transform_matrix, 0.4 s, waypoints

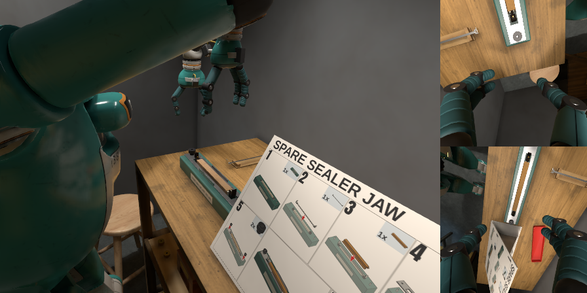R 412 4 302, -1 -1 -100, 89 46 -1, 94, tips 0 -55 147, 12 56 147, -12 56 147. L 398 296 190, 0 0 -100, -99 12 0, 71, tips 0 49 146, 12 -39 147, -12 -39 147. Base. Camera 185 -606 486, 31 85 -42, 95 -32 5
right matrix: -0.462 0.887 -0.005 0.412 0.887 0.462 -0.007 0.004 -0.004 -0.008 -1.000 0.302; gripper: 0.094; thumb: 0.000 -0.055 0.147; index: 0.012 0.056 0.147; middle: -0.012 0.056 0.147
left matrix: -0.124 -0.992 0.002 0.398 -0.992 0.124 0.004 0.296 -0.005 -0.002 -1.000 0.190; gripper: 0.071; thumb: 0.000 0.049 0.146; index: 0.012 -0.039 0.147; middle: -0.012 -0.039 0.147
base: 0.000 0.000 0.000

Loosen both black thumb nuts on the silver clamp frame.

right matrix: -0.186 0.983 0.001 0.414 0.983 0.186 0.000 0.055 0.000 0.001 -1.000 0.229; gripper: 0.104; thumb: 0.000 -0.062 0.146; index: 0.012 0.060 0.147; middle: -0.012 0.060 0.147
left matrix: -0.466 -0.885 0.001 0.370 -0.885 0.466 -0.004 0.304 0.003 -0.002 -1.000 0.159; gripper: 0.048; thumb: 0.000 0.034 0.146; index: 0.012 -0.028 0.147; middle: -0.012 -0.028 0.147
